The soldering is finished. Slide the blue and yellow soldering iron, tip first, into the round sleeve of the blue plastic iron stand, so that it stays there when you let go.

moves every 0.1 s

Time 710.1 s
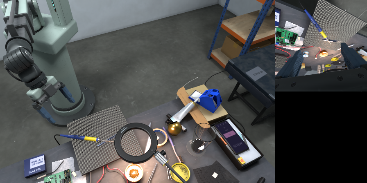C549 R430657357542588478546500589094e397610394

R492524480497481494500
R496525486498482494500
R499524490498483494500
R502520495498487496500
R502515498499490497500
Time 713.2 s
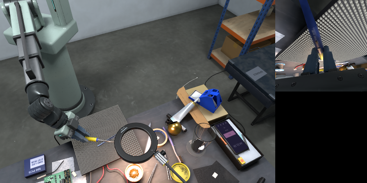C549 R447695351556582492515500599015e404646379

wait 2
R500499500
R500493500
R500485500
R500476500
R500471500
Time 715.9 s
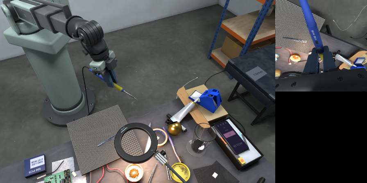C549 R477651391523597488548500587015e447602415

R549487518504507506500
R551488518504507506500
R552491516504507506500
R551493514504507506500
R553495511504507505500
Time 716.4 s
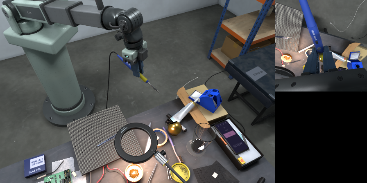C549 R503646399511599492559500581015e478595418

R553497510505507505500
R550499507505507504500
R545500505504506504500
R534500503
R525501502501501501500
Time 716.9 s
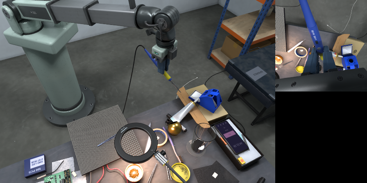C549 R527645402503600498567500574015e505593417

R512501500
hold
hold
hold
R509502507501500501500
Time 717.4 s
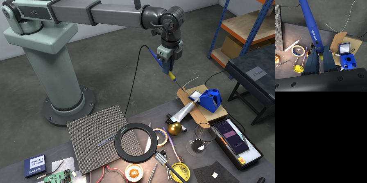C549 R530646402503600498567499574015e508594417

R519505514501500502500
R529509520501500503500
R533510523502500502500
R536511524503501503500
R535511522503501503500
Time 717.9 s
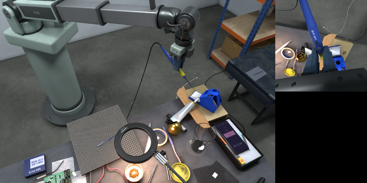C549 R545650412499600501568500573015e524597423

R532512516502500502500
R531514512502500502500
R525514501
R522515494
R517515488
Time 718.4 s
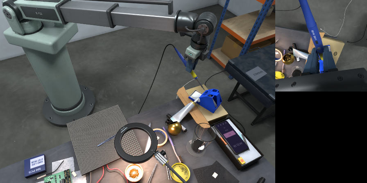C549 R559657416496600504568500573015e539604425

R516516487
R515515486
R515514486
R514513487
R511511489
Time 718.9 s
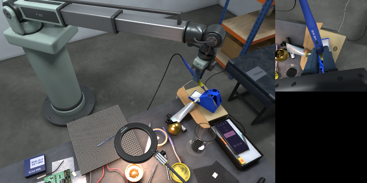C549 R567665409496600504568500573015e547610418

R507507493
hold
hold
hold
R502500498
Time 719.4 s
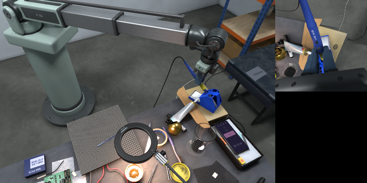C549 R569667407496600504568500573015e549612416

R503501496
R504503495
R503503497
R502502498
R501501499
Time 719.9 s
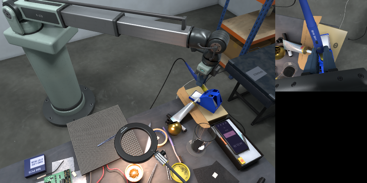C549 R570668405496600504568500573015e550613415

R501502499
R501502499
R501502499
R501502499
R502503498
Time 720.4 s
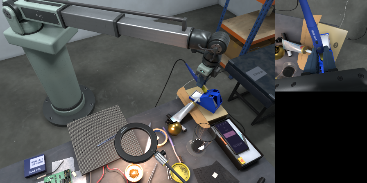C549 R571669405496600504568500573015e551614414

R502502498
hold
hold
hold
R500500500500500500535
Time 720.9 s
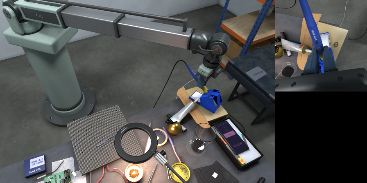C549 R571669404496600504568500573015e551615414

hold
hold
hold
hold
hold
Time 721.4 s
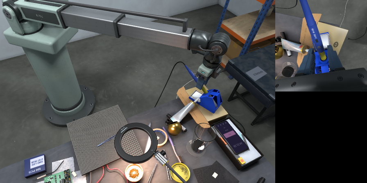C549 R571669404496600503568500573036e551615414

hold
hold
R500497500
R500490500
R500479499
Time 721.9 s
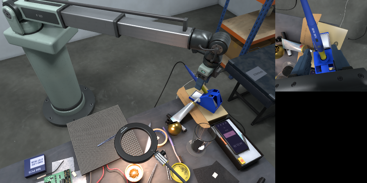C549 R571668404496600504568500573050e551613414

R501469499
R501462499
R501460500
R500463500
R500472500
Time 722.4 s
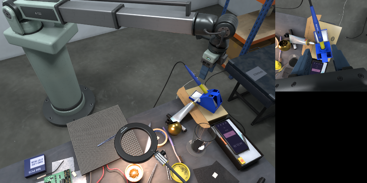C549 R572650404496600504568500573050e552597413

R500480499
R500490499
hold
hold
hold
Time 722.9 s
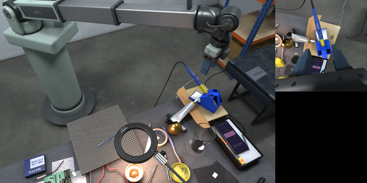C549 R572644404496600504568500573050e552592413

hold
hold
hold
hold
hold
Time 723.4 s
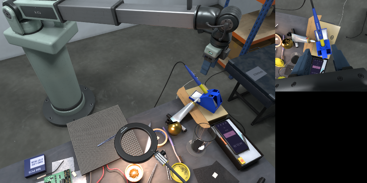C549 R572645404496600504568500573050e552592413

hold
hold
hold
hold
hold
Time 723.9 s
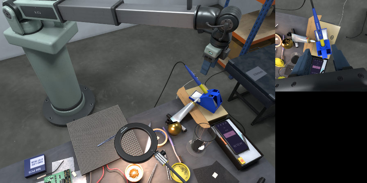C549 R572645404496600504568500573050e552592413

done
